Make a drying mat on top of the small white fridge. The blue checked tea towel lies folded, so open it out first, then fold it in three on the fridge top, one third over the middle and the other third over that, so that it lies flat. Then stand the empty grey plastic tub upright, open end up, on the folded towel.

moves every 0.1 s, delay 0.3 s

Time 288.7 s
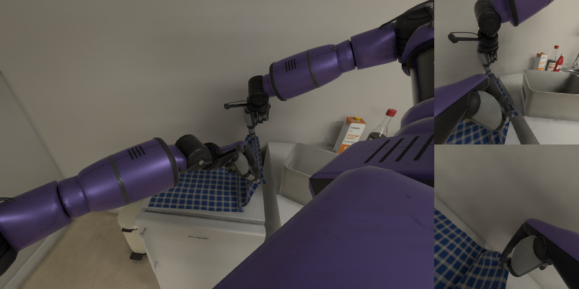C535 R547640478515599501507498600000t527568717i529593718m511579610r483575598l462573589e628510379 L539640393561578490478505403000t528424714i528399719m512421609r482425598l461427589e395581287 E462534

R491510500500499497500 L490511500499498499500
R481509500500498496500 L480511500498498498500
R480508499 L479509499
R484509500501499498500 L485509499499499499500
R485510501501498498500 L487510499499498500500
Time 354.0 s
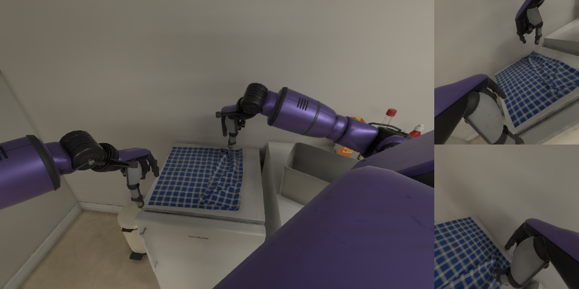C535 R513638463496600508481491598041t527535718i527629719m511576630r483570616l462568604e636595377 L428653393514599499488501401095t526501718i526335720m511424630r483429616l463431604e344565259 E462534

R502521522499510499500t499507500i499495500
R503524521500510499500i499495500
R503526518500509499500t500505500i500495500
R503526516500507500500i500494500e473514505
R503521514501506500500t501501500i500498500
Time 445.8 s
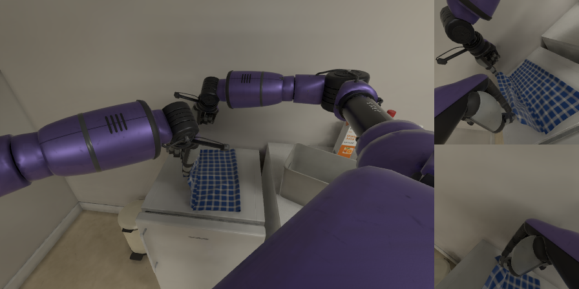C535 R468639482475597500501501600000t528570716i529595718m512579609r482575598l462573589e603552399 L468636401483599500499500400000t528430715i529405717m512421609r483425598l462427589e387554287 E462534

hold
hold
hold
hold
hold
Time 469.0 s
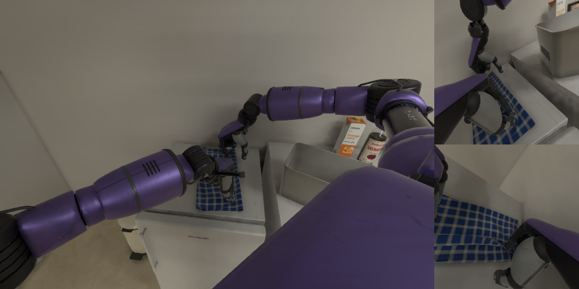C535 R525670471525597501417521552050t526529718i527635720m511576630r482570616l463568604e633556386 L514670400522597496481500402006t526442718i527395719m511424630r483430614l463432604e401587287 E462534

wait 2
Lt500505500i499494500
Lt500509500i499489500
hold
Li500495500
hold
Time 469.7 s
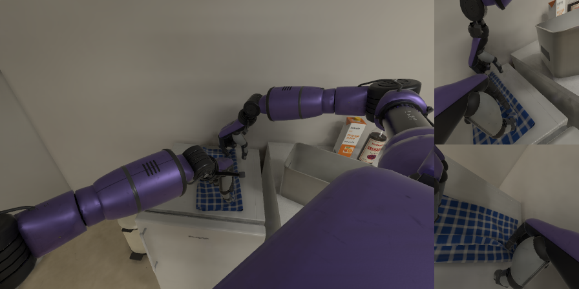C535 R525670471525597501417521552050t526529718i527635720m511576630r482570616l463568604e633556386 L514670400522597496481500402021t526452718i527386719m511423630r483429615l463432604e401587287 E462534

hold
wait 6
L500499498
hold
hold
hold
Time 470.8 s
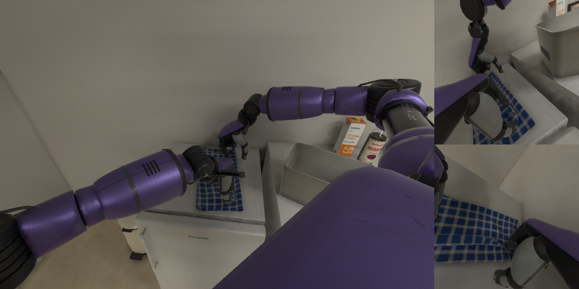C535 R525670471525597501417521552050t526529718i527635720m511576630r482570616l463568604e633556386 L514670400522597496481500402030t526457717i527379719m511424630r483429615l463432604e401587287 E462534

L500494499
L500487499
L499480499
L497477498t500501500i499499500
L492477499499500501500
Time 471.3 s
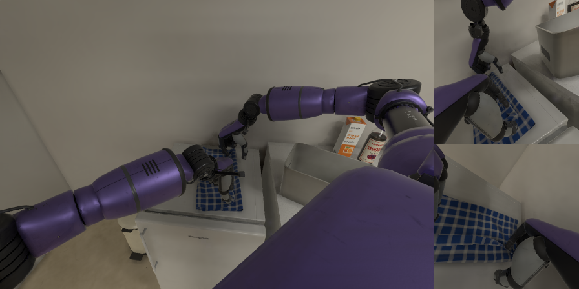C535 R525670471525597501417521552050t526529718i527635720m511576630r482570616l463568604e633556386 L513668400523597496481500402030t526457717i527379719m511424630r483429615l463432604e400586287 E462534

L487478498499500502500t500502500i499498500
L481480497499501502500
L474481496500500503500t500502500i500498500
L468483496500500504500i500498500
L466484495499500504500t500502500i500497500
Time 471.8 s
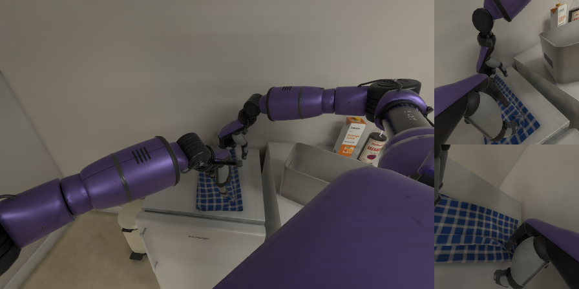C535 R525670471525597501417521552050t526529718i527635720m511576630r482570616l463568604e633556386 L509658400521598496481500402032t526459717i526378719m511424630r483429615l463432604e396580287 E462534

L463487495499500504500t500502500e479496493
L461489495t500502500
L463492495498500502500
L466493496t500502500i499498500
L469494495498499501500
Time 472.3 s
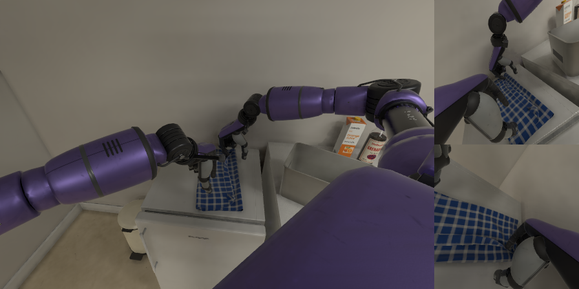C535 R525670471525597501417521552050t526529718i527635720m511576630r482570616l463568604e633556386 L491649398515599499482502402036t526461717i527375719m511424630r483429615l463432604e383573284 E462534

L468494495t500502500i500498500
L467494495498499500500i500499500
L466494495t500501500i500499500
L467495495498499500500t500501500
L467495495t500502500i500498500
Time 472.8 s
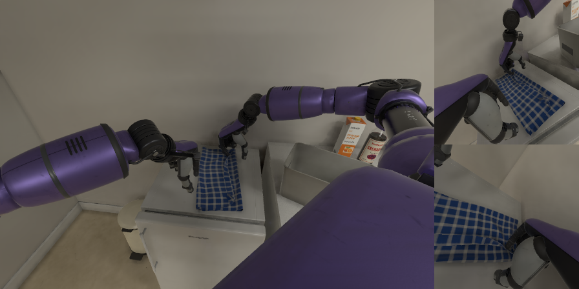C535 R525670471525597501417521552050t526529718i527635720m511576630r482570616l463568604e633556386 L473646396514599499483502401040t526464717i527372719m511424630r483429615l463432604e370571278 E462534

L467496494499499499500t500501500
L467496494499499499500t500501500
L469499495498498499500
L474500497
L481501497498499499500
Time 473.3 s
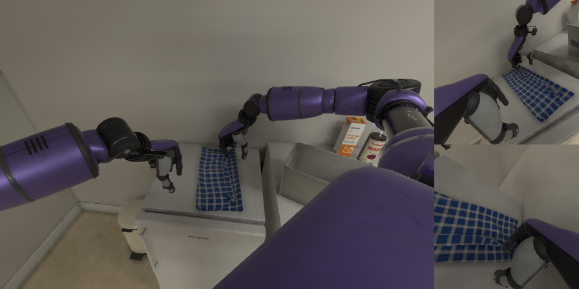C535 R525670471525597501417521552050t526529718i527635720m511576630r482570616l463568604e633556386 L453643394516599499485501401042t526466718i527370720m511424630r483429615l463432604e355569268 E462534

L487500497
L493499497
hold
hold
hold
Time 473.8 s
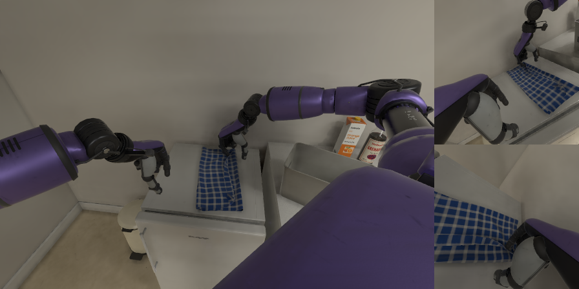C535 R525670471525597501417521552050t526529718i527635720m511576630r482570616l463568604e634556386 L443643393518598498487500401043t526466717i527370720m511424630r483429615l463432604e350570264 E462534

hold
hold
R502499497
R504499496
R507499494500501500500
R508499492
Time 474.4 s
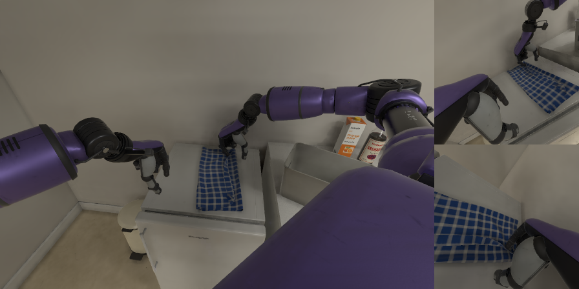C535 R525670471525597501417521552050t526529718i527635720m511576630r482570616l463568604e633556386 L443643393517598497487499401043t526466717i527370720m511424630r483429615l463432604e350569264 E462534

R506500490
R504501488
R502500487
R501499486
R501498487
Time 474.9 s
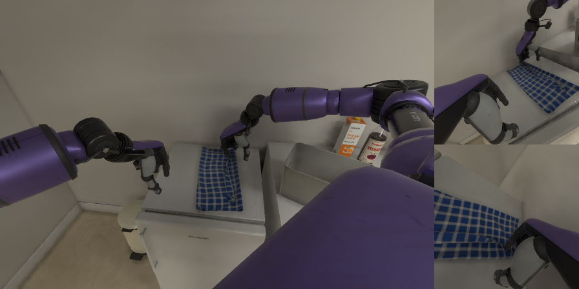C535 R528670467524597501417520553050t526529718i527635720m511576630r482570616l463568604e638556383 L443643393517598497487499401043t526466717i527370720m511424630r483429615l463432604e350569264 E462534

R500499485
R500499485
R500500485
R500499486
R500499485
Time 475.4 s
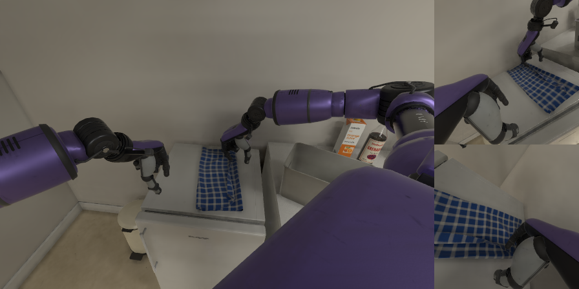C535 R528670461524597501417520553050t526529718i527635720m511576630r482570616l463568604e640556381 L443643393517598497487499401043t526466717i527370720m511424630r483429615l463432604e350569264 E462534

R500499485
R500500485
R500500486
R500499486
R501499486
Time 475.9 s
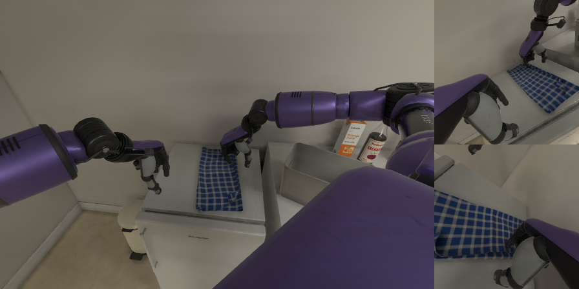C535 R528670453525597501418520553050t526529718i527635720m511576630r482570616l463568604e644557379 L443643393517598497487499401043t526466717i527370720m511424630r483429615l463432604e350569264 E462534

R501499486
R501500486
R500500486
R501499486
R501499486
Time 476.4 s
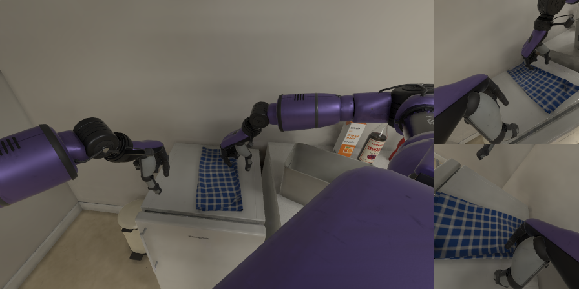C535 R527670446524597501417520553050t526529718i527635720m511576630r482570616l463568604e646557377 L443643393517598497487499401043t526466717i527370720m511424630r483429615l463432604e350569264 E462534

R501499488
R501499489e488498509
R501499491 Le503510501
R501499493e487499510
hold
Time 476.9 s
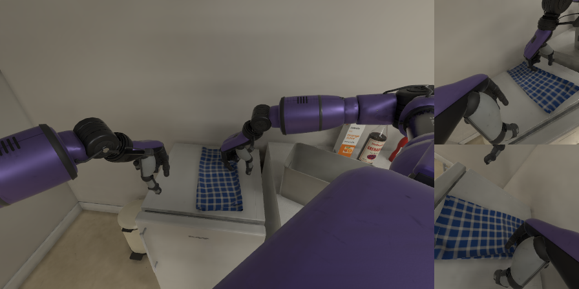C535 R527670440525597501417520553050t526529718i527635720m511576630r482570616l463568604e648557376 L443643393517598497487499401043t526466717i527370720m511424630r483429615l463432604e350569264 E462534

R500498499500500500500
hold
hold
hold
hold
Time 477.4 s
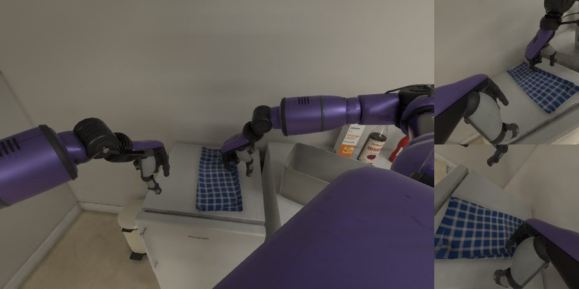C535 R528670437525597501418521553050t526529718i527635720m511576630r482570616l463568604e649557375 L443643393517598497487499401043t526466718i527370720m511424630r483429615l463432604e350570264 E462534

R501493499
R502487500500501500500
R503479500499502501500
R504474500498503501500
R505469500498505501500
R505467500497508500500
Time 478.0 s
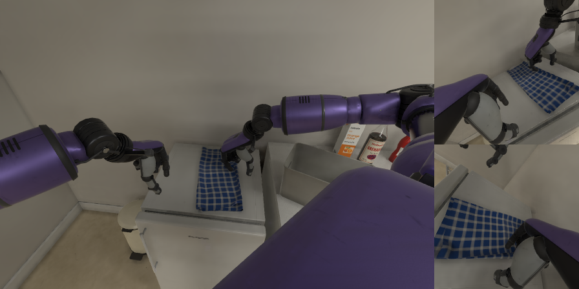C535 R528667437525597501418521553050t526529718i527635720m511576630r482570616l463568604e650556374 L443644393517598497487499401043t526466718i527370720m511424630r483429615l463432604e350570264 E462534

R504466500497511500500
R503466500497513500500
R503466499496514500500
R504467499496515499500
R504467501496516499500
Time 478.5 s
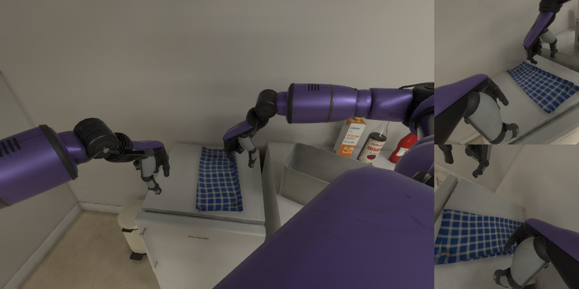C535 R530651437521598494426520564050t526529718i527635720m511576630r482570616l463568604e654554371 L443644393517598497487499401043t526466718i527370720m511424630r483429615l463432604e350570264 E462534

R504468501496516499500
R505469501496516499500e480490515
R506470501496515499500
R508471500497514499500
R510472499497513499500
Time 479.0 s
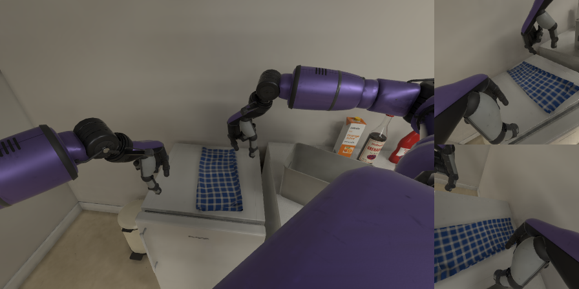C535 R531634436516597483447523582050t526529718i527635720m511576630r482570616l463568604e653552372 L443644393517598497487499401043t526466718i527370720m511424630r483429615l463432604e350570264 E462534

R513473499496513498500
R516473500496513498500
R519475499496513499500
R521476498496513499500
R521478498496512499500 L501499498
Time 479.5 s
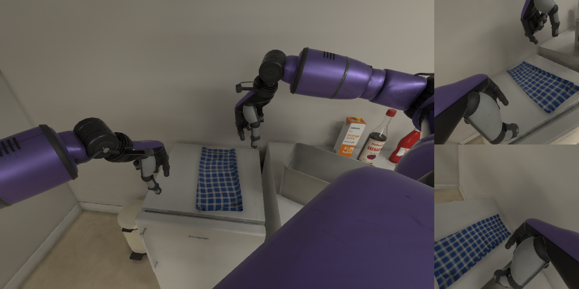C535 R536619436509596474471527592050t526529718i527635720m511576630r482570616l463568604e654550371 L443643393517598497487499401043t526466718i527370720m511424630r483429615l463432604e350570264 E462534

R517481498496510499500
R513486499496508498500
R510490499497505498500
R505494499
R502497499
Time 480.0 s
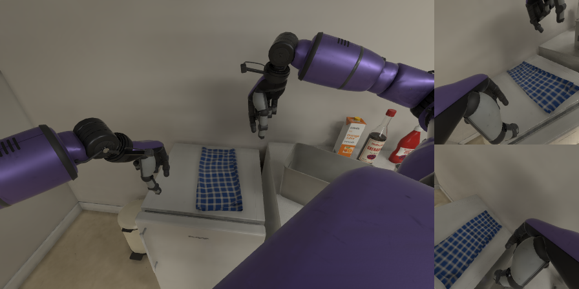C535 R545608435501595468492532594050t526529718i527635720m511576630r482570616l463568604e657549368 L443643393517598497487499401043t526466718i527370720m511424630r483429615l463432604e350570264 E462534

R501499499500500499500
hold
R501499499
hold
Rt500495501i501507501m500500507
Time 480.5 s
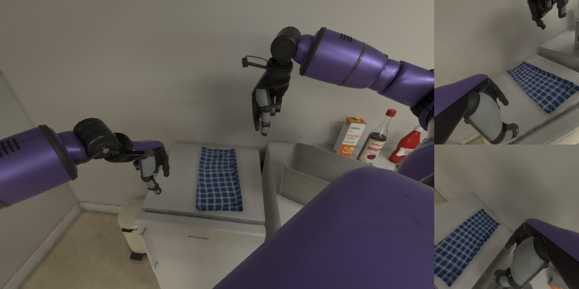C535 R547606435501594466496534594050t526529718i527635720m511576630r482570616l463568604e656549369 L443643393517598497487499401043t526466718i527370720m511424630r483429615l463432604e350570264 E462534

Rt500480503i505521503m498505535
Rt500468501i508537500m497540571
Rt501467498i512534497m500593574
Rt500475496i510522496m502585544
Rt500485497m503558511
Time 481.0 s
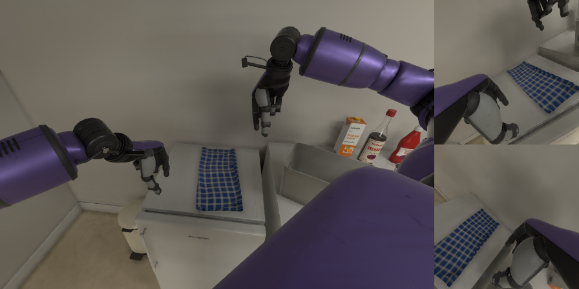C535 R547606435502594466496534594089t526508720i532660722m509586675r482570616l463568604e656549369 L443643393517598497487499401043t526466718i527370720m511424630r483429615l463432604e350570264 E462534

Ri502504499m501524500
Ri500501500
hold
hold
hold
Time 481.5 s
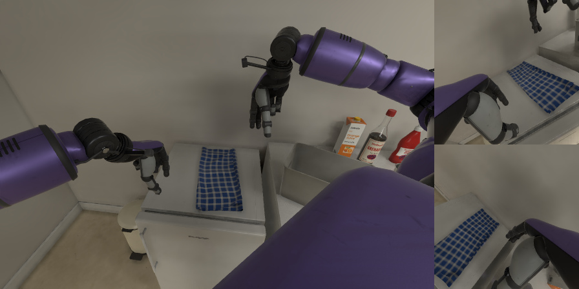C535 R547606435502594466496534594168t527482716i542683718m511683719r482570616l463568604e656549369 L443643393517598497487499401043t526466718i527370720m511424630r483429615l463432604e350570264 E462534

R506497498499502500500t500503501i500497501m500497500 L498497497t500502500i500499500
R513494497498503500500t500509501i500496501m500495500 L495496494i500498500
R521491496498505500500t500509501i500495500m500494500 L492494491501499500500t500503500i500497500
R527489495497507500500t500509500i500492500m500491500 L491493488
R533489494496509500500i500489500m500487500 L488492486t500505500i500496500
R537489494496509500500t499508500i500488500m500487500 L486492485499499500500t500502500i500498500
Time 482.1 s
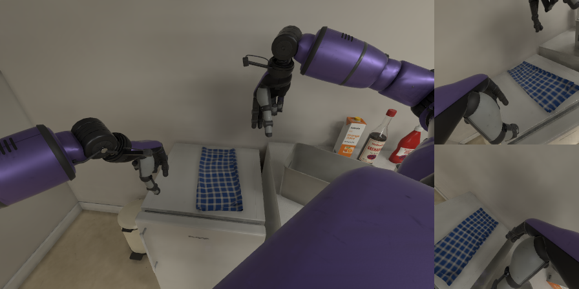C535 R550605435501594465499535594164t527489718i541678720m511679719r482570616l463568604e658550367 L441643391517598498488500401045t526467717i527369720m511424630r483429615l463432604e347570262 E462534

R539490494495509500500t499512500i500489500m500487500 L485494484t500506500i500494500
R540490493495509500500t500505500i501500500m500498500 L486494483t500502500i500498500
R539492492495509500500t501514501i500495500m500493500r500501497l500500497 L486495482499500500500t500507500i500493500
R539494492495508499500t500507500i500492500m500493500r500500501l500500501 L486494483t500503500i500497500
R540496492495508499500t500511500i500489500m500488500r500500501l500500501 L487494484498499500500t500508500i500493500
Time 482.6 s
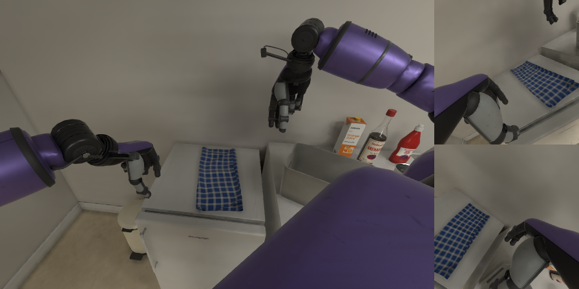C535 R568599432493591459514541590131t526503717i541661720m511660719r482570616l463568604e667553357 L434639384517598500490502401054t526473718i527362720m511424630r483429615l463432604e339568254 E462534

R539496492496507499500t500509500i500489500m500488501e502506497 L487494485t500503500i500497500e499501499
R539499491496507500500t500510500i500489500m500489500 L488494485t500508500i500493500
R540500491496507500500t500509500i500489500 L487494484t500503500i500497500
R540502490496507500500t500502500i500495500m500495500 L487494484499500500500t500508500i500492500
R538504490496507500500t500505500i500495500m501495500 L489494484t500503500i500497500
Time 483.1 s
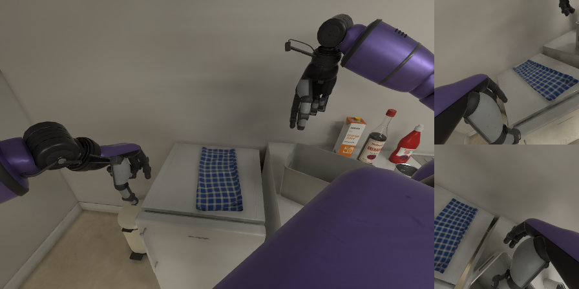C535 R587597428485588455526547584103t527518718i541648720m511646719r483570616l462568604e674559347 L427636376518598500491501400065t526481718i527355720m511424630r483429615l463432604e332567246 E462534

R538507490496506500500t500503500i500495500m501495500 L489495485t500508500i500492500
R538510489496506500500t500503500i500495500m500495500 L489495486498500500500t500504500i500496500
R538511489497506500500t500504500i500495500m500495500e506495489 L489494486t500508500i500492500
R537512489497506500500i500495500m500495500e507488488 L490494485t500504500i500496500
R533511490498505500500t500504500i500496500e507482488 L491494486499499501500t500507500i500493500
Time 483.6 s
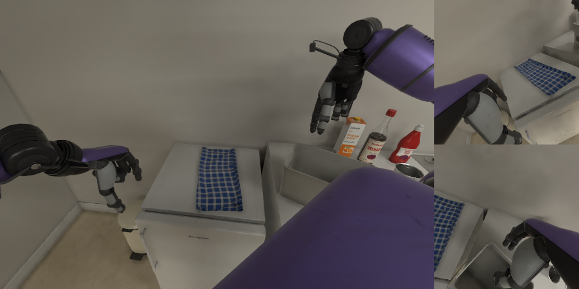C535 R607599422476585452536553576085t526526718i541637720m511637719r483570616l462568604e681564335 L420633369518598500492502400080t526491718i526345720m511424630r483429615l463432604e326566238 E462534

R529511491498504499500t500504500e506482490 L492498487i500496500
R522508494499503499500t500506499i500496499m500497499r500500498l501500499 L495497492499500500500t500505500i500496500
R516506495500502499500t500511498i500494499m500494499r500500495l501501495e500488502 L496498494
R508503497t500501500i500501500m500501500r500500501l500500501
R503500498t500497501m500503501r500500502
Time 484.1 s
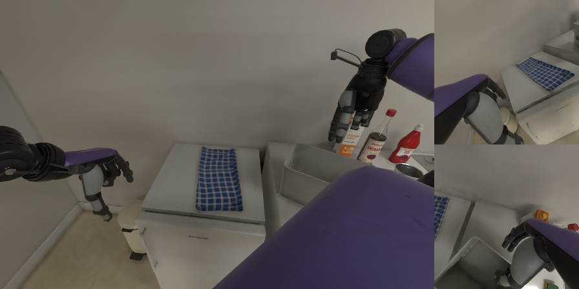C535 R623605418470582451542558570074t527531718i541631720m511631719r483570616l462568604e687560323 L415630363517598501493502400093t526499718i526337720m511424630r483429615l463432604e322565232 E462534

Rl500500503
Rl501500500
Rt500499500
hold
R500500499i500499500m500499500
